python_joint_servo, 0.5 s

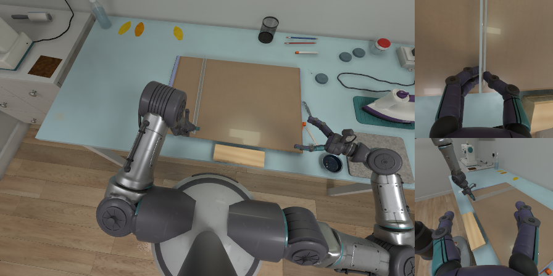R joints 142 110 51 121 -40 -58 29, 277 -234 282, 41 87 -27, 91 -42 6, 82, tips 0 -47 97, 8 47 97, -8 47 97. L joints 116 -13 -1 109 140 -21 -37, 357 109 35, 35 -20 -91, -4 -98 20, 0, tips 0 3 95, 8 -8 96, -8 -5 97. Torso joints 306. Camera 36 7 759, 37 5 -93, 14 -99 0
right.servo_j([2.474, 1.920, 0.885, 2.115, -0.694, -1.014, 0.502])
right.gripper.move(0.082)
right.move_thumb(0.000, -0.047, 0.097)
right.move_index(0.008, 0.047, 0.097)
right.move_middle(-0.008, 0.047, 0.097)
left.servo_j([2.026, -0.224, -0.012, 1.898, 2.451, -0.368, -0.647])
left.gripper.move(0.000)
left.move_thumb(0.000, 0.003, 0.095)
left.move_index(0.008, -0.008, 0.096)
left.move_middle(-0.008, -0.005, 0.097)
torso.move(0.306)

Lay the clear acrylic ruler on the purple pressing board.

right.servo_j([2.383, 1.741, 0.725, 2.161, -0.824, -0.934, 0.417])
right.gripper.move(0.071)
right.move_thumb(0.000, -0.038, 0.099)
right.move_index(0.008, 0.040, 0.099)
right.move_middle(-0.008, 0.040, 0.099)
left.servo_j([2.147, -0.183, 0.023, 1.977, 2.399, -0.323, -0.627])
left.gripper.move(0.005)
left.move_thumb(0.000, 0.008, 0.094)
left.move_index(0.008, -0.013, 0.096)
left.move_middle(-0.008, -0.010, 0.096)
